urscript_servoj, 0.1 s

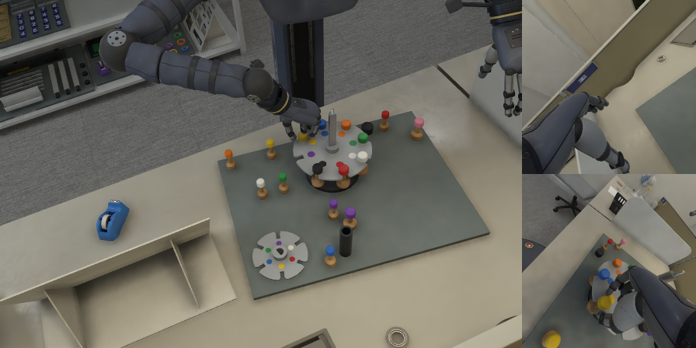R joints 76 55 -96 120 91 -47 -32, 393 -115 117, 1 -3 -100, 0 100 -3, 19, tips 16 22 124, 16 69 125, 6 44 66, -10 42 58, -22 41 53. L joints 62 47 -39 109 51 -97 41, 570 250 302, 0 0 -100, -100 0 0, 96, tips 15 12 123, 21 -106 124, 4 -106 125, -13 -107 122, -28 -104 102. Torso joints 680. Camera 1249 -313 1045, -63 6 -77, 21 97 -10
servoj([1.3216, 0.9669, -1.6681, 2.0970, 1.5952, -0.8237, -0.5538]) # right
rq_move(205) # right
set_thumb([0.016, 0.022, 0.124]) # right
set_index([0.016, 0.069, 0.125]) # right
set_middle([0.006, 0.044, 0.066]) # right
set_ring([-0.010, 0.042, 0.058]) # right
set_little([-0.022, 0.041, 0.053]) # right
servoj([1.0774, 0.8123, -0.6866, 1.9062, 0.8956, -1.6886, 0.7149]) # left
rq_move(0) # left
set_thumb([0.015, 0.012, 0.123]) # left
set_index([0.021, -0.106, 0.124]) # left
set_middle([0.004, -0.106, 0.125]) # left
set_ring([-0.013, -0.107, 0.122]) # left
set_little([-0.028, -0.104, 0.102]) # left
set_torso([0.680])

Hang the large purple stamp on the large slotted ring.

rq_move(201) # right
set_index([0.015, 0.072, 0.125]) # right
set_middle([0.006, 0.043, 0.072]) # right
set_ring([-0.010, 0.041, 0.063]) # right
set_little([-0.021, 0.040, 0.057]) # right
